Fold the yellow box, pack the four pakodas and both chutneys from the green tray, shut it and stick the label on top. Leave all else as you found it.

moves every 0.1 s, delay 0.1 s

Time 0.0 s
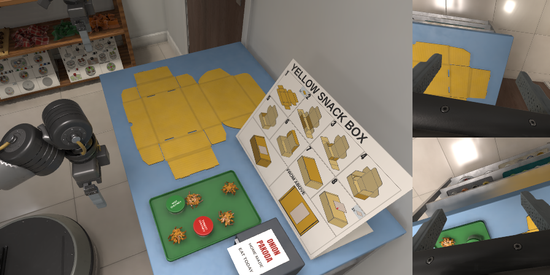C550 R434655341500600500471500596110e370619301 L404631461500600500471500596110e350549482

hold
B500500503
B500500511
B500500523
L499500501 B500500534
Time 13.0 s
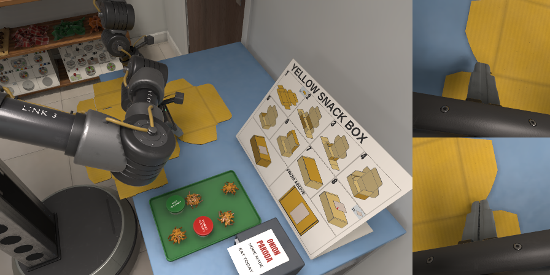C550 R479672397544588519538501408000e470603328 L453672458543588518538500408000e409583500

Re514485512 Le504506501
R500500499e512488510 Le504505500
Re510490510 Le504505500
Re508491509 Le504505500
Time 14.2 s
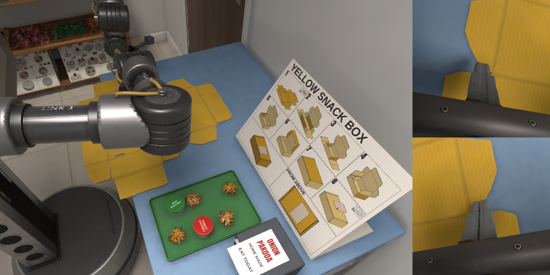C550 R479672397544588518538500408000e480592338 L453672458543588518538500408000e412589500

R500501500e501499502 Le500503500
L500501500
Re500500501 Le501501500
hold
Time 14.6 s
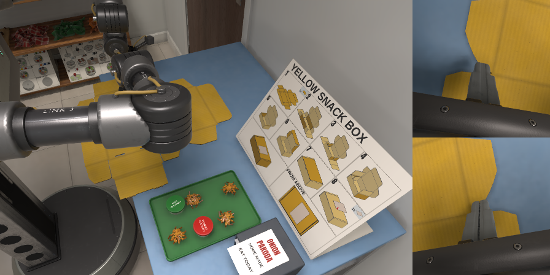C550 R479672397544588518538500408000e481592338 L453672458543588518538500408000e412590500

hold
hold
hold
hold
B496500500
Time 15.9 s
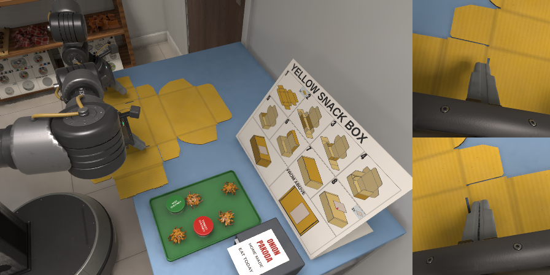C550 R449672383544588518537500407000e453592325 L424672444544588518537500407000e387590488

B477500499
hold
hold
hold
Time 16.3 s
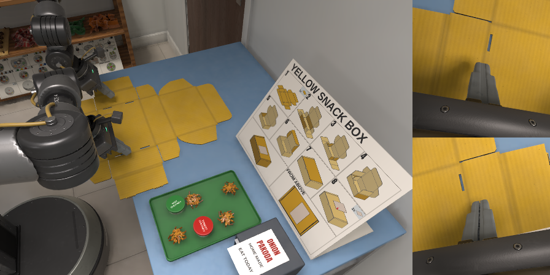C550 R442672379544588518537500407000e443592320 L417672440544588517537500407000e377590484

hold
hold
R494499499499500501540 L505499504499507497500e490500516
R491501499499500503540e500492505 L513500509497514494500e474505532
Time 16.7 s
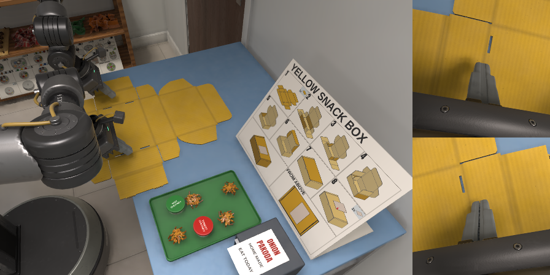C550 R442672379543588517537500407005e443592321 L418672441545588516534499406000e376590485

R489501500498500504540e500489507 L517499514497518493500
R488500501498500504540e499487507 L517498515496519492500
R487500500498500504540 L517496514496519492500
R488501499499500504540e499490505 L516497514496519492500
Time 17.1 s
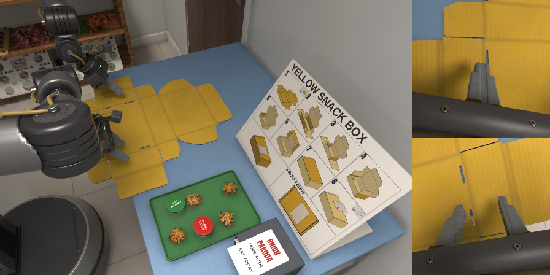C550 R438673380539591515537500407056e443589323 L424672446554584502514494401000e366593497

R488502499499500505537e499489505 L517497513497519491500
R488501498498500505500e499490505 L517497513497519491500
R487500499498500504500e498490508 L517497513496519491500
R486501500498499504500e498490509 L516497514496519492500
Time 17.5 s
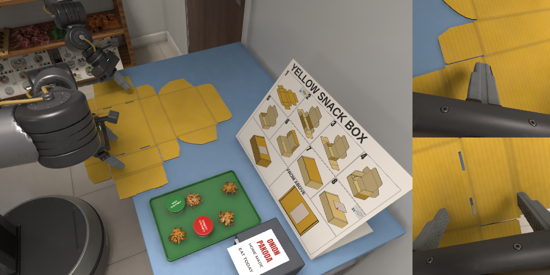C550 R433673379534593513537500407100e442585325 L430671451561578484488490401000e351599508

R487502500499499504500e498490507 L515498514496519492500
R488500500499500504500e498491507 L516495513497519491500
R488502499498500505500e498493506 L514498513497519491500
R488500499498500505500e497491508 L515496514496519491500
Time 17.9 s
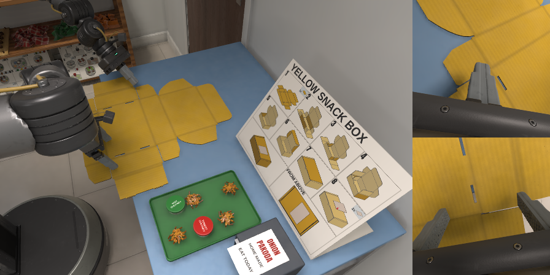C550 R428674379529595512537500407100e442581328 L436670456562570465462488408000e343602512

R488501499498500504500e498491506 L514498513496519492500
R487501499499500504500e498492506 L514498512496519492500
R488501499499500504500 L514498512497518492500
R488500500499500504500 L514497513497518492500
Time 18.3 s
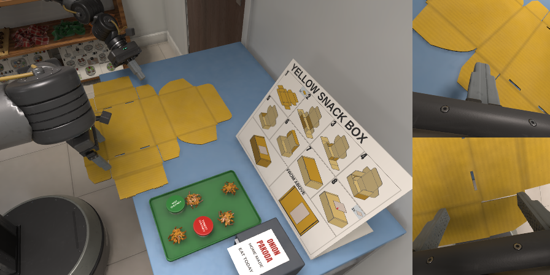C550 R423674378524597510537500407100e441578331 L442669461558561446438489422000e343604512

R488501500498500504500 L513498512497518493500
R488501500498500505500 L513498513497518493500
R489502499498500505500 L512498513497518493500
R489504498499500504500 L511499512497518493500
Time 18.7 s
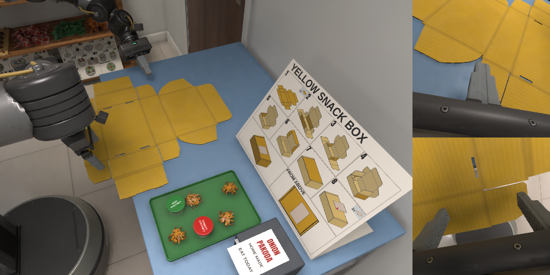C550 R419674379518598507537500407100e440578333 L447669467548554431420494440000e351604508

R490506499499500503500 L510502509497516493500
R491509500499500503500 L508506507497513494500
R494516500 L505513504498508497500
R496523500 L503518502
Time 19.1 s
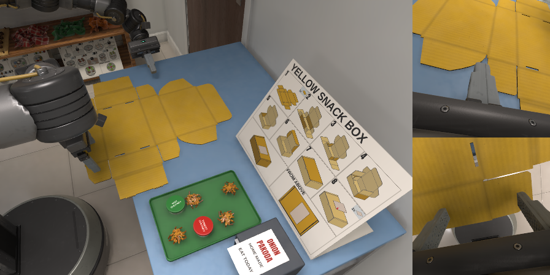C550 R415677378514599506537500407100e440580334 L450670470537547420409499458000e363607497

R499527501 L502522499
R500527501 L502522496
R501518501 L505515488
R500508500 L508507479
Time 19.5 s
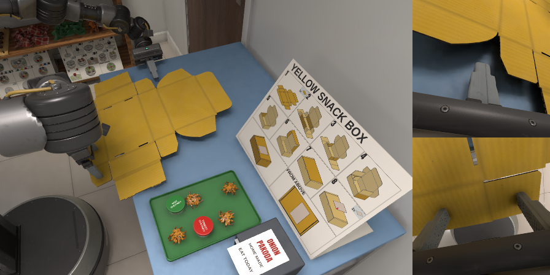C550 R415687378513599506537500407100e440588335 L451678470536547419409499459000e368615490

L510501474
L510500473
L510500474
L510501476
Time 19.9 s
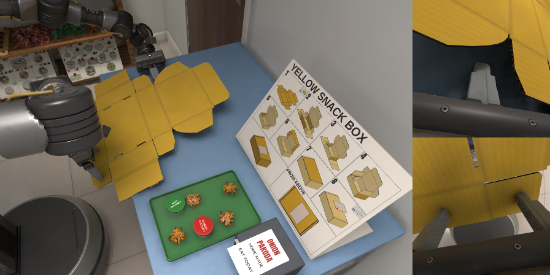C550 R415688378513599506537501407100e440590335 L456679459536547419409500459000e370616486

L507501484
hold
hold
hold
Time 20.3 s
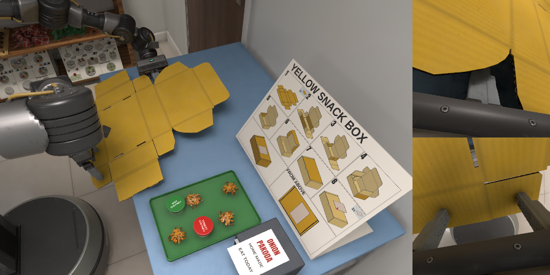C550 R415688378513599506537501407100e440590335 L458679454536547419409499459000e372616485

R500501500 L500500500
R503491501
R508472503500500498500e500472499
R515459506501500496500e499461498
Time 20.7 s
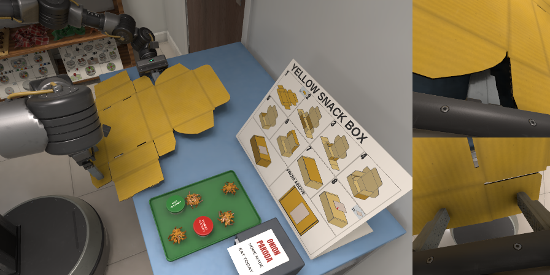C550 R415686379513599506537501407100e440590335 L458679455536547419409499459000e372616485

R521461508502500495500e498464496
R530472512503500493500
R542484517503500491500
R545497517503500490500
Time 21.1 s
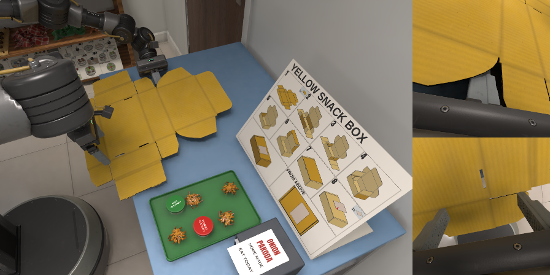C550 R425672383521597509538501407100e440576333 L457679455536547419409500459000e372616485

R543505516504500491500
R533512512503500493500
R521518507
R512522504
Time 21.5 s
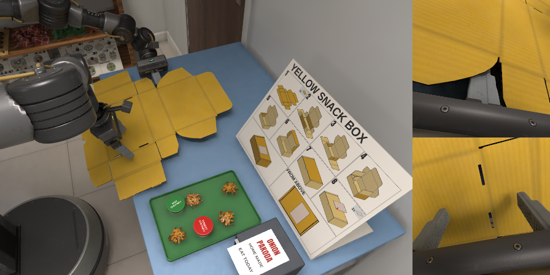C550 R440674389531594513538500407100e441578332 L458679455536547419409499459000e372616485

R508525502
R506521502 L501492499497499498500
L503478499493496496500
R502509501 L502465499490499495500
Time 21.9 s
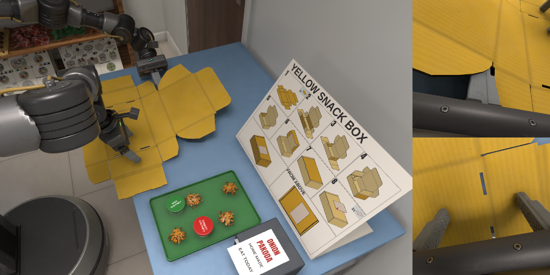C550 R443681390532594514537501407100e441585332 L457678454538544419409500458000e371616485

L496460499489507496500
L489459495491515497500
L482463492493518498500
L476467488494518499500
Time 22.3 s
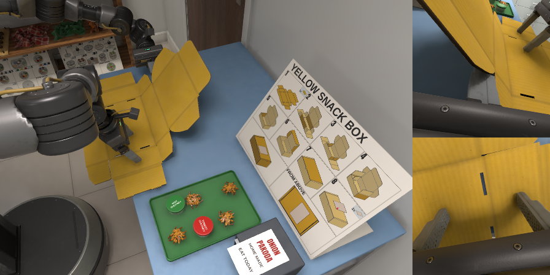C550 R443680390532594515537502407099e441585331 L454663452531532411405500468000e369613489

L472472488494516499500
L472478488495512499500
L473484489496509500500
L487496497499503501500
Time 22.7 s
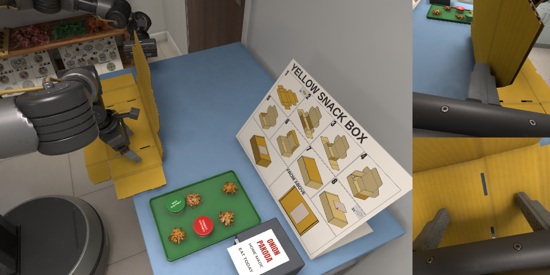C550 R443681390532594514538501407100e441585331 L444653448514526405401501486000e367607493

R501508499 L513510509503497501500
L530522517506491501500
L532529518507487502500
L525531517506484502500
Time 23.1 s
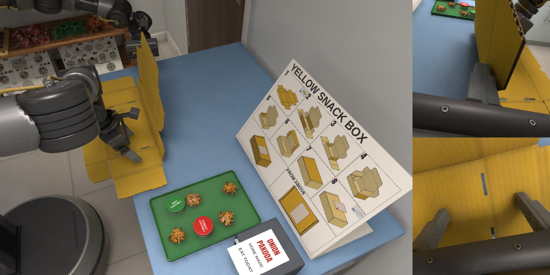C550 R443681390532594514538500407100e441585332 L448657451519530407402500480000e368607493

L521530516505482502500
L512528520505484502500
L499526528506488503500
L484523536508492503500
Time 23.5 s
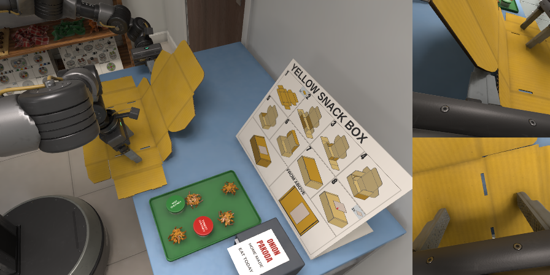C550 R443681390532594514538500407100e441585332 L454668458537537415408500460000e367612492

L475521539508494503500
L477515531506496503500
L487510518
L497503505501499501500
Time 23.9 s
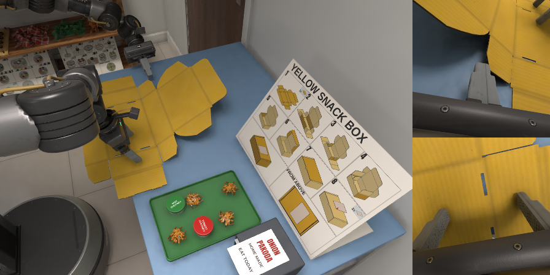C550 R443681390532594514538500407100e441585332 L445675472542546422412500453000e357610502

hold
R501508499
L501502499
L502509489500501500500
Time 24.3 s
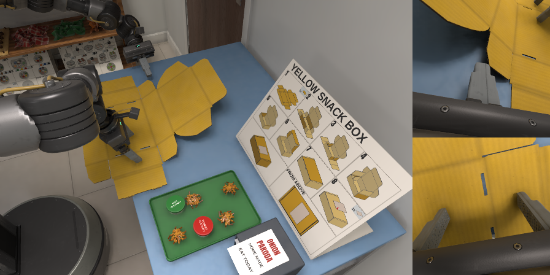C550 R443681390532594514538500407100e441585332 L445675472542546422412500453000e356610502

L502515478501502501500
L500509472503501502500
L495497473506498504500e490489510
L487487473509494507500
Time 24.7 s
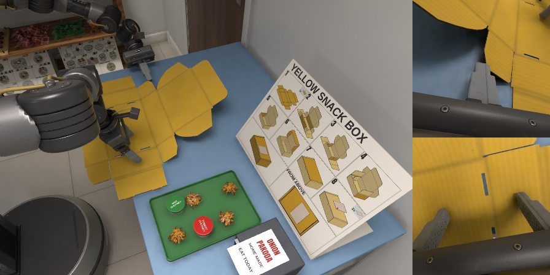C550 R443681390532594513538500408100e441585332 L445677467542549424412500452000e357611501

R501508501 L482482478512492508500
L483486480513489509500
L488495482511487510500
L492500482510485510500
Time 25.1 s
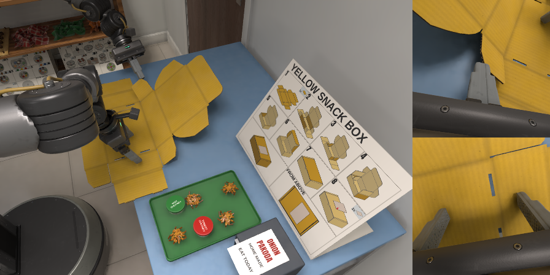C550 R443681389532594513538500408100e441585332 L439670461547564439420501440000e349601510

L493501482509485511500
L495502481508484511500
L499504481505484512500
L502506481503484512500
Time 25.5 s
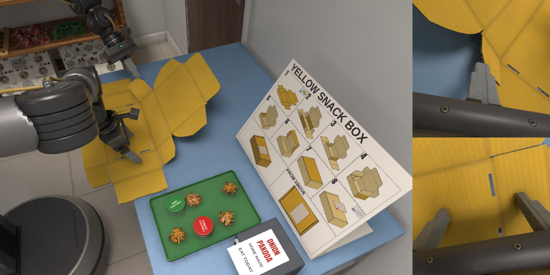C550 R443681389532594514538500408100e441585332 L437666457551575459437500423000e348595511

L504508481502483513500
L504509481502483513500
L505511480501483513500
L506514481499483513500
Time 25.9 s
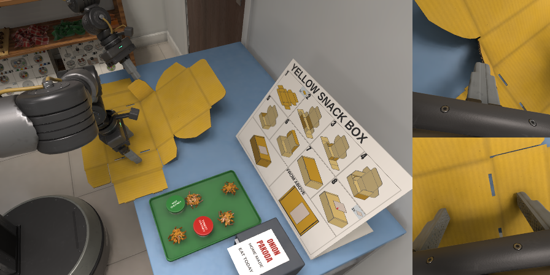C550 R443681389533594514538500408100e441585332 L439663452550582472458495409000e355591506

L507517483498483513500e529497476
R501508502 L508519485497482513500
L508520486497482513500
L508524488497482514500
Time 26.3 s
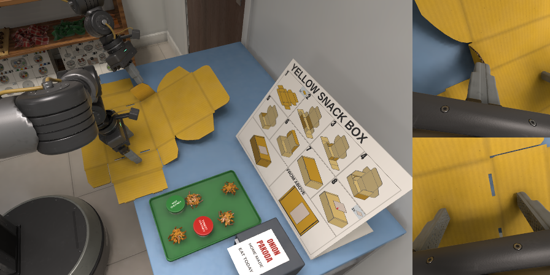C550 R443681389533594514538500408100e441586332 L443662445546587480482486403000e364588499

L509527489497482515500
L509530491497483515500
L514523489496483513500
L513521490495484512500
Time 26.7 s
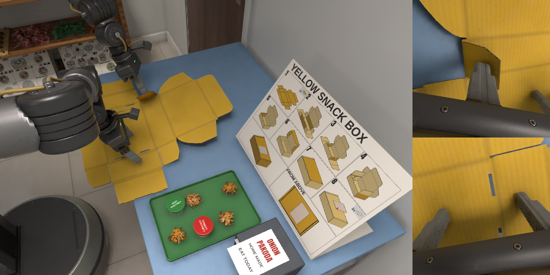C550 R443681390532594513538500408100e441585332 L446671441534593484508480402000e374591488

L511520491495487511500
L503503494498498505500
L496480496502508499500
L489464497504514495500
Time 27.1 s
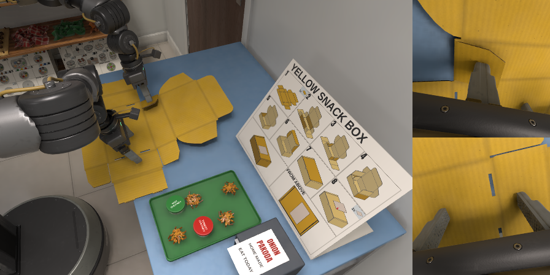C550 R443681390532594513538500407100e441585332 L449674437526595483521477405000e380594479

R500508501 L486462496504516494500
L486463497504517494500
L487466497504516495500
L492477498503510497500
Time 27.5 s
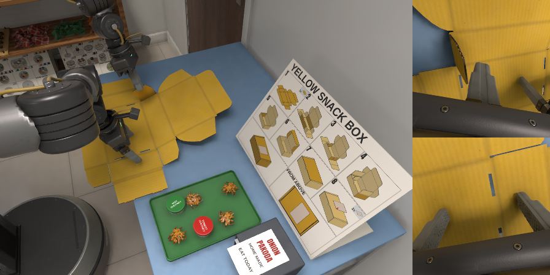C550 R443681390532594513538500407100e441585332 L443659436530594483498482402000e377584485

L497492500
hold
hold
hold
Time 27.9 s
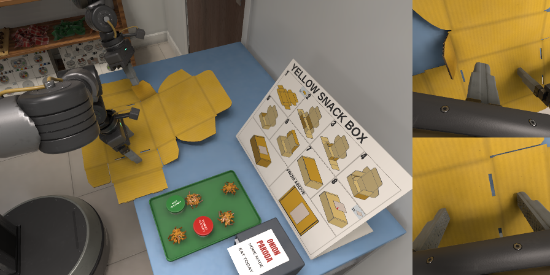C550 R443681390532594513538500407100e441585332 L442655436531594483492484402000e375580487

hold
L503502500
hold
L502502501
hold
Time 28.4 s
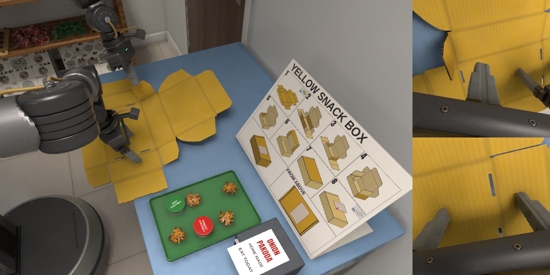C550 R443681390532594513538500407100e441585332 L442655435531594483492484402000e375580486

hold
hold
L489501498503507497540
L476500495505514494540
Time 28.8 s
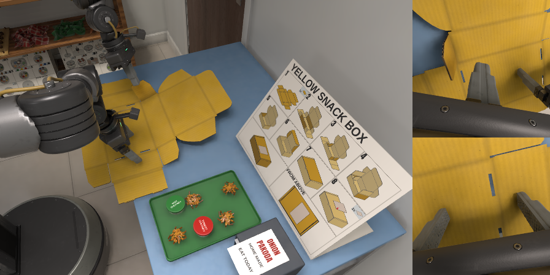C550 R443681390532594513538500407100e441585332 L442655435531594483493484402000e375580486

L468499493507518493540
L469498494507518493540e487493515
L470498493507518493540e488492513
L469498493507519492540
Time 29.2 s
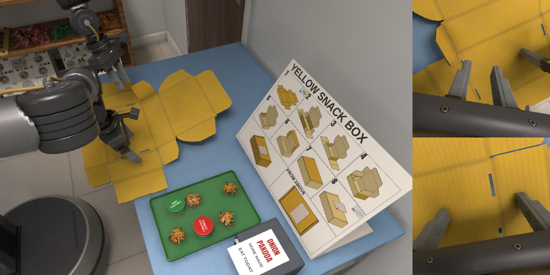C550 R443681390532594513538500407100e441585332 L431654433535592484471494404036e371579492

L468499494507518493540
L469499494507518493540
L470500493506518493530
L472503491506518492500
